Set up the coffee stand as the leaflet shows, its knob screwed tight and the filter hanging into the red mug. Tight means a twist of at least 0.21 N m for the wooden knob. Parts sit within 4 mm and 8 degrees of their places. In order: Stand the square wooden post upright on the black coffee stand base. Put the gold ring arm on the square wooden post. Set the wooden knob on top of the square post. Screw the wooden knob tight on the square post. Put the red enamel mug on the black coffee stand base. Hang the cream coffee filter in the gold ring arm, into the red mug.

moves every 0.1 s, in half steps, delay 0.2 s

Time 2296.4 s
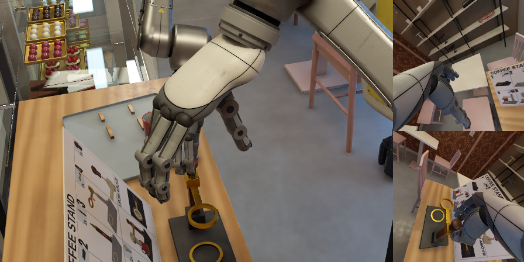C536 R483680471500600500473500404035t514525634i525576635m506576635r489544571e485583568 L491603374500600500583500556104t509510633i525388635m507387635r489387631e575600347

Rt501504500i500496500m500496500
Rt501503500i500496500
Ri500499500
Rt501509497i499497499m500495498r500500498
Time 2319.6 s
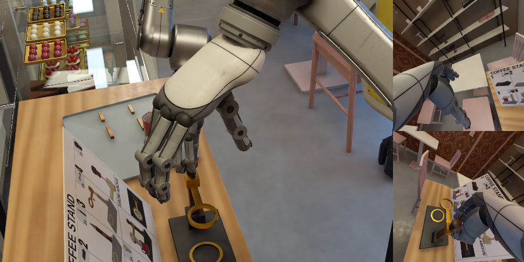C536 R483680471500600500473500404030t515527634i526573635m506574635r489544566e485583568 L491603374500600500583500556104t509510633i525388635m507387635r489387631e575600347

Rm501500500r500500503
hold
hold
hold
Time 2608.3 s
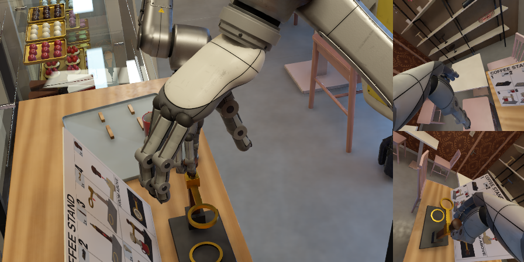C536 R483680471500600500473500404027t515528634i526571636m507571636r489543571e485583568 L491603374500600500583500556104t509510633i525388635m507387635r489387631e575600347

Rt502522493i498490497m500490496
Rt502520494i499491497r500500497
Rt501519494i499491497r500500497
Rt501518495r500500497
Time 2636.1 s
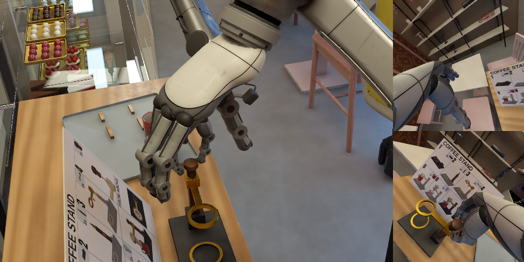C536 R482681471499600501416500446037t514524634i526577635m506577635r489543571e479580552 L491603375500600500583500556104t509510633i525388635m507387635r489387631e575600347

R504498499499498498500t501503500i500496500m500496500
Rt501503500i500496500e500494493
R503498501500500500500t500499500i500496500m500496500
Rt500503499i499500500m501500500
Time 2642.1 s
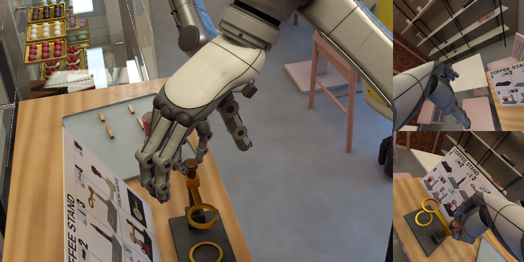C536 R482681471500600500415500447024t515530634i526571635m506570635r489543570e478582551 L491603375500600500583500556104t509510633i525388635m507387635r489387631e575600347

R503498498503608501500t501515496i499493498m500493497r500500497
R503498498503614501500t501517495i499492498m500492497r500500497e478530385
R504500499503614501500t501520494i499491497m500491496r500501497
R504498502503614501500t501521493i498490497m499490496r500501497
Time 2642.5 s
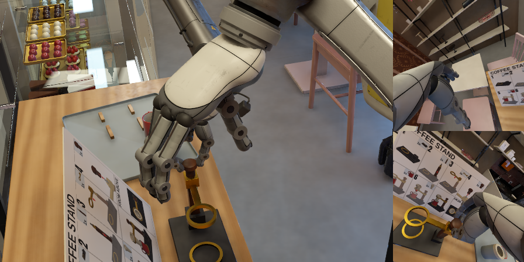C536 R482681471500600499401501512022t515531634i526570635m507569634r489543566e472586530 L491603374500600500583500556104t509510633i525388635m507387635r489387631e575600347

R504498502503614501500t501521493r500501497e491538448
R504498502502614499500t501521493r500501497e496528462
R504498502502614499500t501521493e500510471
R503498501500614500500t501521493r500501499
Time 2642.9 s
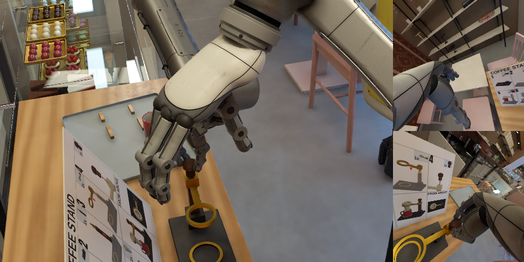C536 R483681471500600500433500574022t516532633i525570635m506569634r489545563e470591520 L491603374500600500583500556104t509510633i525388635m507387635r489387631e575600347

R503498501500614500500t501520493i499490497r500502499
R501498502500614500500t501520494m500491497
R501498502500614500500t501520494e494528538
R504498502499614498500t501519494
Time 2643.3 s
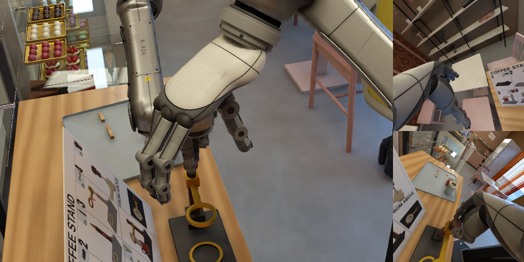C536 R483681471500600501519500598022t516532633i525570635m506569634r489547560e469596520 L491603374500600500583500556104t509510633i525388635m507387635r489387631e576600347

R504498502497614499500t500519494i498491498
R502498503499614498500t500519494m500492497
R503498501499598498500t500518494
R503498501499576498500t500516495i499493498m500493497
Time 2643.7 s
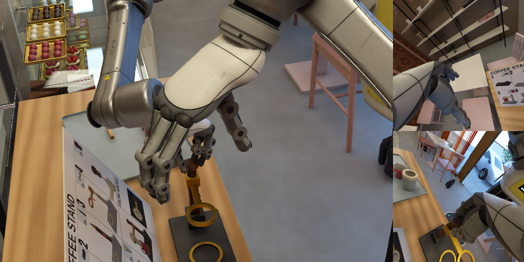C536 R483681471500600501578500562022t516532634i526570635m506569635r489547560e469599530 L491603374500600500583500556104t509510633i525388635m507387635r489387631e576600347

R504498499497548499500t500507498i500496499m500497499
R504498502497524499500t500499500i500499500m500502501
Ri499500500m500503501
R501500502500500500500m500503501
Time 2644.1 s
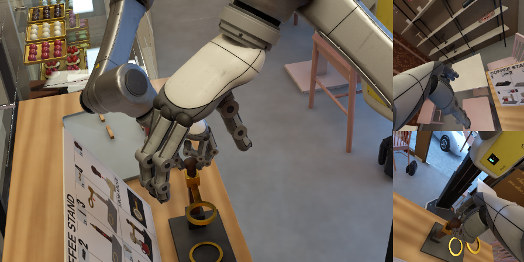C536 R483681471500600500599499512021t515532634i526571635m506567634r489547560e470601542 L491603374500600500583500556104t509510633i525388635m507387635r489387631e576600347

R503500501500482500500t500500499i500501500m500503500
R503498501500460500500t500499500i500502500m500503500
R502498499500444500500t499496500i500504500m500505500
R503498498501438502500
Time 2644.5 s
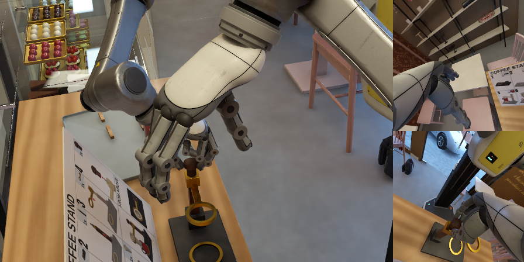C536 R483681472501600500599499517026t515529633i526572635m506571635r489547560e470602540 L491603375500600500583500556104t509510633i525388635m507387635r489387631e575600347

R503498498501436502500i500501500m500502500
R504496499501434502500i500501500m500502500r500498504
R503496501501436502500r500499505
R503498501501440502500r500499506e499492452
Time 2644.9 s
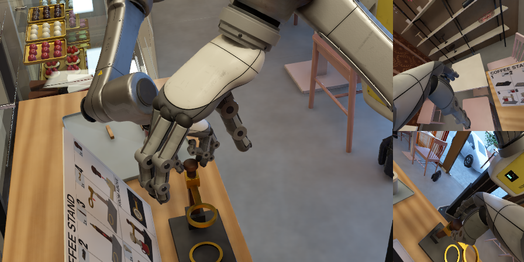C536 R482681471501600500581500558034t514525634i525575635m506575635r489547560e469601531 L491603374500600500583500556104t509510633i525388635m507387635r489387631e575600347

R503498501500456500500i500501500r500499506
R502498499500476500500r500499505
R503498501501490502500r500498504
hold
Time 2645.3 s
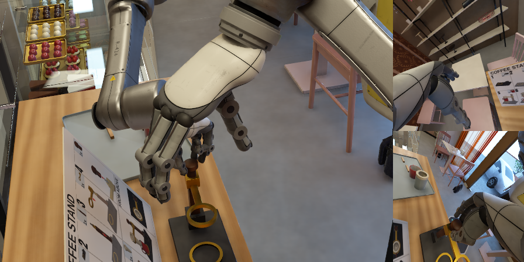C536 R483681471501600499555500584035t514525634i526576636m506576635r489545568e469600525 L491603374500600500583500556104t509510633i525388635m507387635r489387631e575600347

hold
Rr500500501
hold
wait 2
R504500499t500501501i500497500m500498501
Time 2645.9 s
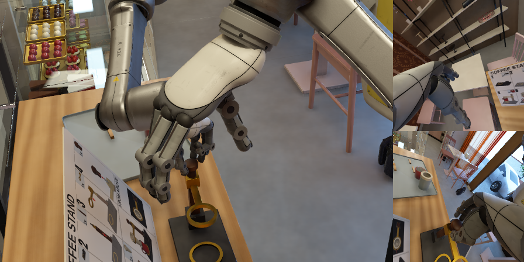C536 R483681471500600500553500585035t514525634i526577636m506576635r489544571e469599525 L491603374500600500583500556104t509510633i525388635m507387635r489387631e576600347

Rt501504501i500495500m500496501
Ri500495500m500495500
Rt501506500i500494500m500494500
Rt501506500i500495500m500494500
Rt500501500i500494500m500495500
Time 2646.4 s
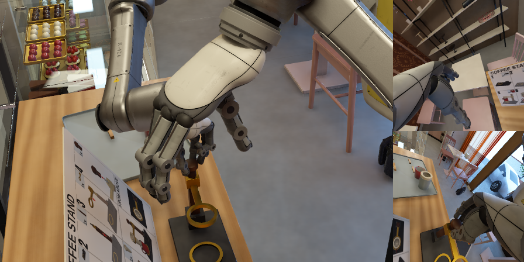C536 R483681471500600500553500585028t515528635i526572636m506572636r489544571e469599524 L491603374500600500583500556104t509510633i525388635m507387635r489387631e576600347

R503498501500504500500t500504499i500498499m500498499
R503498501500512500500t502521493i499491497m500492496r500500498
R502498499500522500500t504537485i497485494m500485492r500500497
R503498501500530500500t505542480i496480492m499481490r500500497
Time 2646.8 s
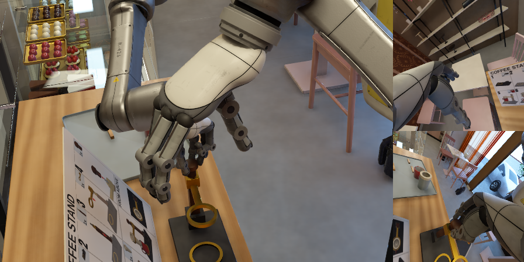C536 R483681471500600500556500583023t515530635i526569635m506569636r489544571e469600525 L491603374500600500583500556104t509510633i525388635m507387635r489387631e576600347

R503498501500534500500t505540481i496479492r500500497
R503496501500534500500t505540481i496478491m499480490r500500497
R504496499500532500500t505540482r500500497
R504496499500528500500t505540482r500500497
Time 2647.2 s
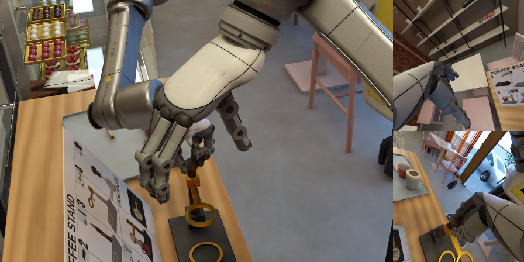C536 R483682471500600501571499571020t516532634i526569635m506568635r489544568e469601527 L491603374500600500583500556104t509510633i525388635m507387635r489387631e575600347

R503496501498524501500t505540481r500501497
R502496499497520499500t505541481r500501497
R503496498499518498500t505541481r500501497e501498504
R504496499500518500500t505541481
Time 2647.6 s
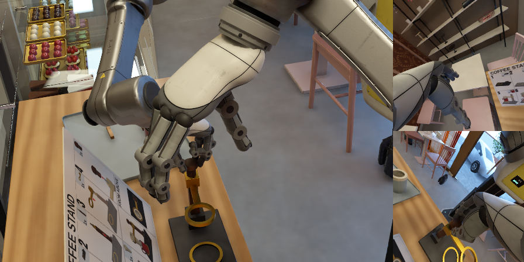C536 R483682471500600500582500557021t515532634i526569635m509569635r489544564e469602531 L491603374500600500583500556104t509510633i525388635m507387635r489387631e576600347

R503496498500518500500t505541481r500501498
R504498499500516500500t505541481
R504496499500516500500t505541481i497478492r500502499
R504496499500516500500t505541481
